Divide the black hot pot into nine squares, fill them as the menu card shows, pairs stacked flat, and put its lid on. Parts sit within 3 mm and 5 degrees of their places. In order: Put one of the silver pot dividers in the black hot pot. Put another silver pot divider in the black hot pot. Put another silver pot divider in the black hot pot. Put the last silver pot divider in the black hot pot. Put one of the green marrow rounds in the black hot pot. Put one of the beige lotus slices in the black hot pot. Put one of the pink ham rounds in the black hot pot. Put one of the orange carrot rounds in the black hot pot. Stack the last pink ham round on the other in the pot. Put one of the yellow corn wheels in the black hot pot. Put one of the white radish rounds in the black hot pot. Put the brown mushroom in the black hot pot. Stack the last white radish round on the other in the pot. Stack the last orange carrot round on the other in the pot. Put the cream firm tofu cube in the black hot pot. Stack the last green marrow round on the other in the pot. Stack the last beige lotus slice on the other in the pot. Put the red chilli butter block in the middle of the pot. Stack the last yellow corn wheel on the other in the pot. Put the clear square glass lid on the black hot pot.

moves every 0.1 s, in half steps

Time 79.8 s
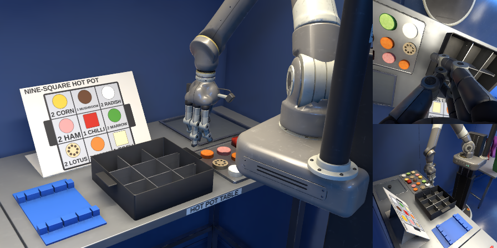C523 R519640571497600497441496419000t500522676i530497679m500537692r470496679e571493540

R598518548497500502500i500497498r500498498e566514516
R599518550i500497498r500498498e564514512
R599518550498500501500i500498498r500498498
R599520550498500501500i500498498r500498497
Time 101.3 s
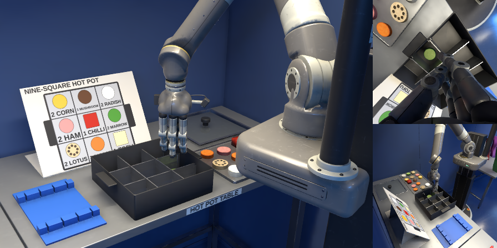C523 R496644562501600504484504401000t500523675i530514688m500540692r470513688e554498542

Rr500495498
Ri500496498r500495498
Ri500496498r500496498
Rr500496498
Ri500496498r500496498
Ri500496498r500496498
Rr500496498
Ri500497498r500496498
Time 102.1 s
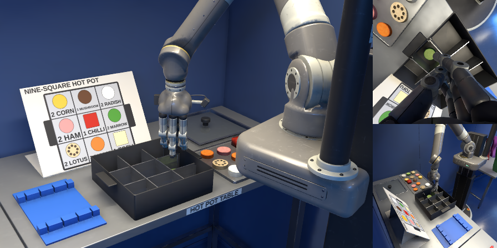C523 R496644562501600504484504401000t500523675i530502682m500540692r470501682e554498542

Ri500497498r500497498
Ri500497498r500497498
Ri500497498r500497498
Ri500497498r500497498
Ri500497498r500497498
Ri500497497r500497498
Ri500497497r500498498
Ri500497497r500498498
Ri500496497r500498498
Ri500496497r500497497
Ri500496497
Ri500497497r500497497
Ri500497497r500497497
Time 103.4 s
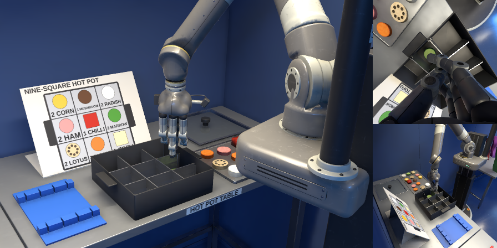C523 R496644562501600504484504401000t500523675i530489672m500540692r470490673e554498542

Ri500498497
Ri500498497r500498497
Ri500498497r500498497
Ri500497497r500498497
Ri500497497r500497497
Ri500497496r500497497
Rr500497496
Ri500498497
Ri500498497r500498497
Ri500498497r500498497
Ri500498497r500498497
Ri500498496r500498496
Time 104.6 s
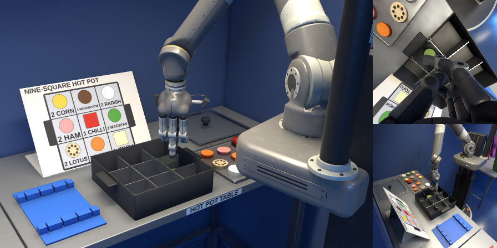C523 R496644562501600504484504401000t500523675i530482662m500540692r470482663e554498542

Rr500498496
Ri500498496r500498496
Ri500498496r500498496
Ri500498496r500498496
Ri500498496r500498496
Ri500499496r500498496
Ri500499496r500498496
Ri500499496r500499496
Ri500499496r500499496
Rt500488505i500499496r500499496
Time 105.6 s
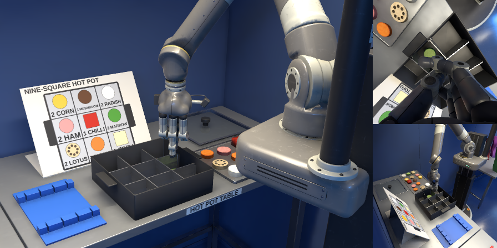C523 R496644562501600504484504401000t500523675i530477650m500540692r470477651e554498542

Ri500499496r500499496
Rt500488505i500499496r500499496
Rt500485505i500499496r500499496
Rt500484505i500499496r500499496
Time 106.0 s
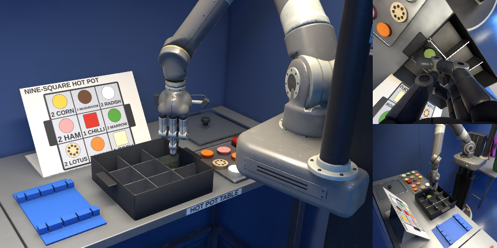C523 R496644562501600504484504401000t500510680i530475645m500529692r470475646e554498542

Rt500483505i500499496r500499496
Rt500482504i500499496r500499496
Rt500481504i500499496r500499496
Rt500481503i500499496r500499496
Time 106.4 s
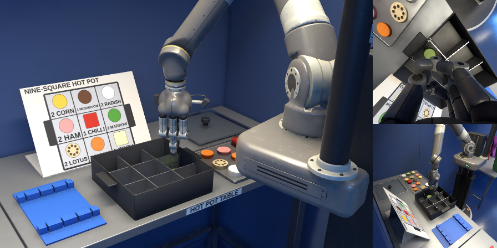C523 R496644562501600504484504401010t500489686i530474639m500522691r470474640e554498542

Rt500479503i500499496r500500496
Rt500479502i500500496r500500496
Rt500479501i500500496r500500496
Rt500479500i500500496r500500496
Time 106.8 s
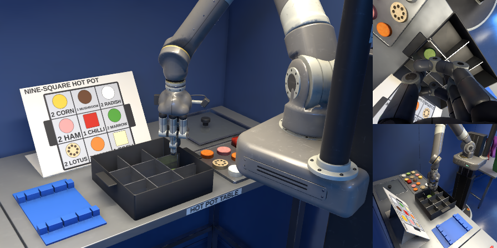C523 R496644562501600504484504401034t500465689i530473634m500522691r470474635e554498542

Rt500479499i500500496r500500496
Rt500480498i500500496r500500496
Rt500484498i500500496r500500496
Rt500486497i500500496r500500496
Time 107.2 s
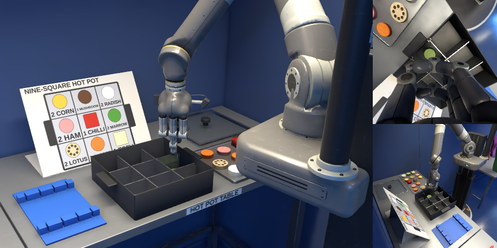C523 R496644562501600504484504401056t500443688i530473629m500522691r470474630e554498542

Rt500487497i500500496r500500496
Rt500497499i500500499r500500499
Rt500497499i500500499r500500499
Rt500497499r500500499
Rt500497499r500500499
hold
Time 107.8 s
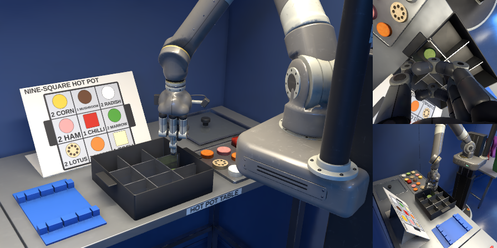C523 R496644562501600504484504401067t500432685i530474626m500522691r470474626e554498542

Rt500498499r500500499
Rt500498499i500500499
R504500503500502500500t500498499
R516500512500506500500t500498499r500500499
R531502526500514500500t500498499
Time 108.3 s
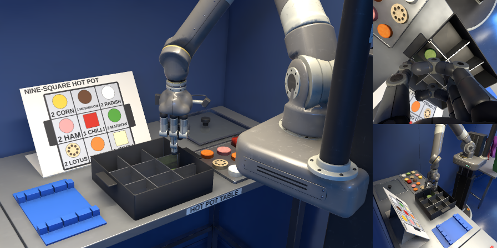C523 R497644563501600504482504402069t500430684i530474625m500522691r470474626e555497542

R551504542498526501500t500498499
R565506555498534501500t500498499r500500499
R570504564498534501500
R571504565498534501500t500498499
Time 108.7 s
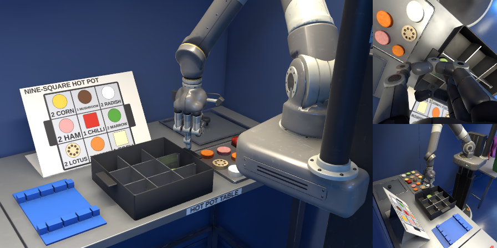C523 R510645574501600502461502408070t500429683i530474625m500522691r470474625e563498544

R573504565500536500500t500498499r500500499e547508515
R573504565500536500500t500498499e545510514
R573500565498536501500t500498499
R572500563498534501500t500498499r500500499
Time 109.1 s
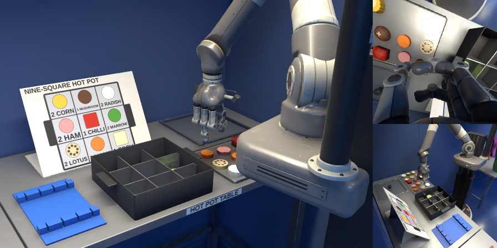C523 R526646588501600501437501422071t500428682i530474625m500522691r470474624e573500547

R573500565500534500500t500497499
R572502563500536500500t500497499
R569502562500536500500t500497499r500500499
R572504563500534500500t500497499
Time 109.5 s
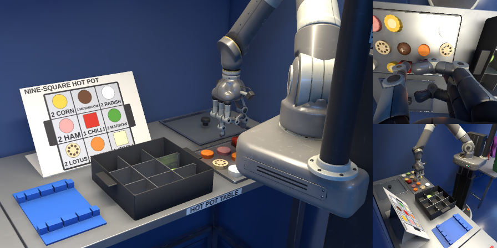C523 R542646602500600500419500442074t500425681i530474625m500522691r470474623e581503550

R572504563500534500500t500497499
R574504562500536500500t500497499r500500499
R572504563501536502500t500497499
R573502565501534502500t500497499
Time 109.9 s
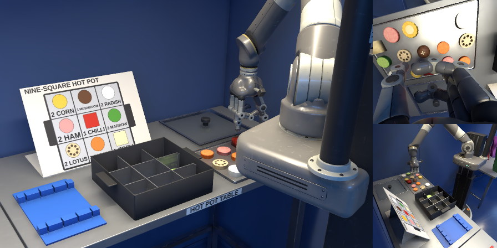C523 R558647616500600500406499466077t500422680i530474625m500522691r470474622e588507553

R572500563500534500500t500497499r500500499
R569502562500536500500t500497499
R566510559501536502500t500497499e530538520
R559522552501534502500t500497499r500500499
